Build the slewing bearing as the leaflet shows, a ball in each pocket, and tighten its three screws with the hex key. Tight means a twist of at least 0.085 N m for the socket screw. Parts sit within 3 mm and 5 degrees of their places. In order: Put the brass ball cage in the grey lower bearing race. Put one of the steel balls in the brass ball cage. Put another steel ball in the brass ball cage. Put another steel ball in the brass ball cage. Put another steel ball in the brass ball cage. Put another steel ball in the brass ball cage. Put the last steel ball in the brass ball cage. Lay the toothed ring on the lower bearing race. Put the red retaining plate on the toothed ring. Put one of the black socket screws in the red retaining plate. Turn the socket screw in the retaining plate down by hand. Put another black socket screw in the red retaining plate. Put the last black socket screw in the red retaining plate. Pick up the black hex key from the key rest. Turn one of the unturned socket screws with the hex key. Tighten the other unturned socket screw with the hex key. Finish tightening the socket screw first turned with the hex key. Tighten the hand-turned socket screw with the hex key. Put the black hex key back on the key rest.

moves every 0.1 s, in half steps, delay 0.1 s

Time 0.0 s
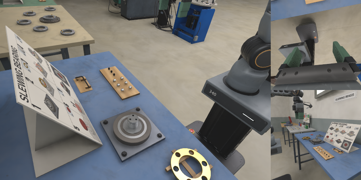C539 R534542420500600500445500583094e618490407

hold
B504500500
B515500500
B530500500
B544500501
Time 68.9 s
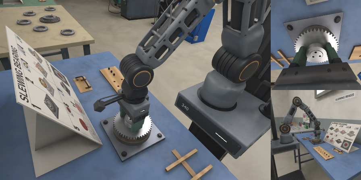C539 R501609339500600500445500583062e556498363

hold
hold
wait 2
R500484500500500500505
R502464498
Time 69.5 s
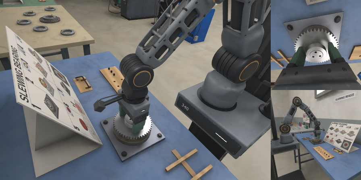C539 R501608339500600500445500583068e556498364

R509452481
R517452455
R525466428
R532480412500502498500
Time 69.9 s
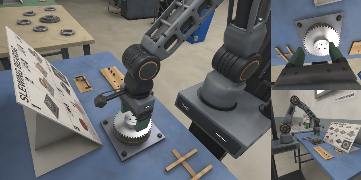C539 R504599333499600500445500583073e561496364

R535492404500504498500
R533500404500506500504
R531506406498506500500
R531508406498506500500
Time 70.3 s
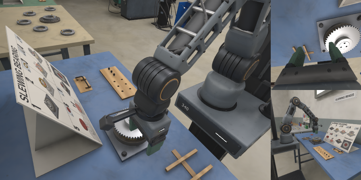C539 R511598314500600501447499585073e563497358

R531510406498506500500
R533510406500506500504
R533514406500506500497
R533516406498506500500
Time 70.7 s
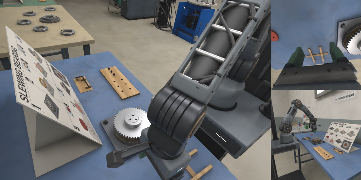C539 R518599294500600501451499587077e563500348

R531518408498506500500
R531520410498506500500
R529522410500506500500
R526524412500506500500
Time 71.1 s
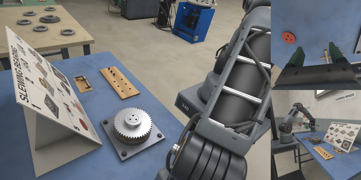C539 R524603275500600500455499589074e563507337

R526526416498506500500
R528528420498504500500
R525534434498504500500
R520538447
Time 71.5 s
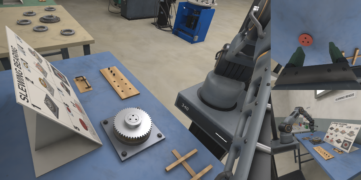C539 R530609257500600501458499591074e563517325

R511532465498502500500
R506522478500502500500
R503510490
hold
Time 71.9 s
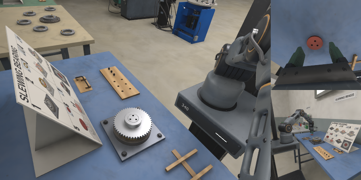C539 R532615251500600501460499592074e563524319

hold
hold
R498504500500506500503
R496508500500512500497
R496512500500518500500
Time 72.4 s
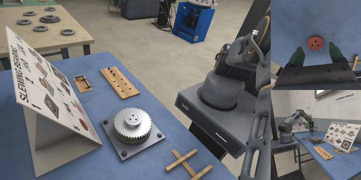C539 R532615250500600500461499592074e563525318

R496516498498524500494
R496518498498526500500
R496520498500526500488
R498518500500516500500
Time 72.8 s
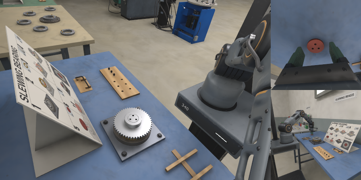C539 R531618250500600500476500597071e562527317

R500516500500506500500
R500512500
R500508500
hold
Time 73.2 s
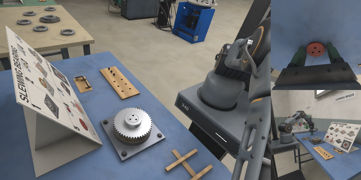C539 R531622250500600500484500599065e562529316

hold
R500500500500500500460
R500500500500500500460
R500500500500500500460
hold
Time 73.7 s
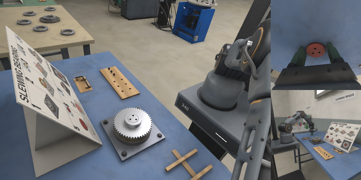C539 R531622250500600500484500599063e562529316

R500498500500500500460
R500498500500500500490
R500498500500500500490
R500500500500500500490
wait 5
R498482502
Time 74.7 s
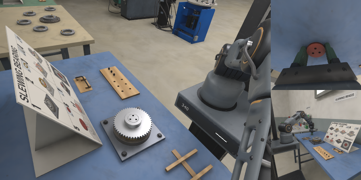C539 R531622250500600500484500599053e562529316

R498466504
R497448512500496500500
R494442524500494500500
R487438541500492500500
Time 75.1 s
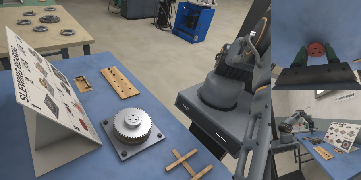C539 R531615251500600500482500598053e562525318

R482440561500490500500
R474446576500488498500
R468454588502488498500
R465466596502488500500
